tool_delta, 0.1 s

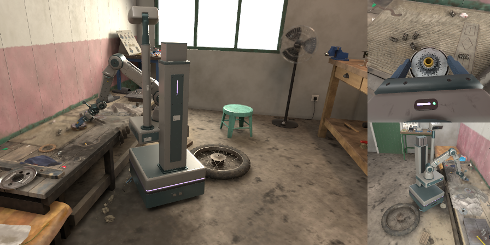R -758 705 1797, -75 64 -15, -19 0 98, 97. Base. Camera 750, 1 35 94, 100 -3 0

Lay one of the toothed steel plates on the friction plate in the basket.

R499500501500500500489
